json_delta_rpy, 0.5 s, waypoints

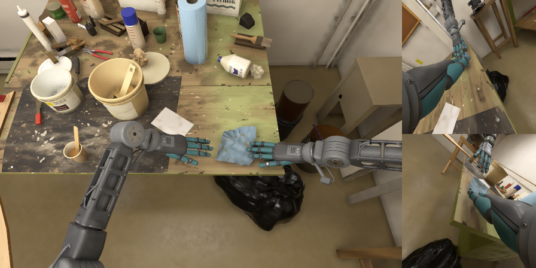R 496 3 774, 14 15 -98, 24 96 18, 26, tips 55 104 75, 27 140 101, 4 151 105, -18 145 97. L 492 332 841, 10 -8 -99, -6 99 -8, 29, tips 56 -104 74, 27 -144 97, 4 -153 102, -18 -145 97. Base. Camera 193 232 1587, 46 4 -89, 1 -100 -4

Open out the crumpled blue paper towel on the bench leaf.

{"right": {"position": {"x": -0.3, "y": 5.2, "z": 30.2}, "rotation": {"roll": -4.8, "pitch": 1.7, "yaw": -0.2}, "grip": 0.16, "index": {"index_x": -0.7, "index_y": -4.6, "index_z": 3.2}, "middle": {"middle_x": 2.1, "middle_y": -16.2, "middle_z": 13.0}, "ring": {"ring_x": 0.0, "ring_y": 0.4, "ring_z": -0.3}}, "left": {"position": {"x": -1.2, "y": -0.6, "z": -0.6}, "rotation": {"roll": 0.0, "pitch": 0.1, "yaw": 0.0}, "thumb": {"thumb_x": -0.1, "thumb_y": -0.1, "thumb_z": 0.3}, "index": {"index_x": -0.1, "index_y": 0.0, "index_z": -0.1}, "middle": {"middle_x": 0.0, "middle_y": -0.2, "middle_z": -0.2}, "ring": {"ring_x": 0.1, "ring_y": 0.0, "ring_z": 0.1}}}
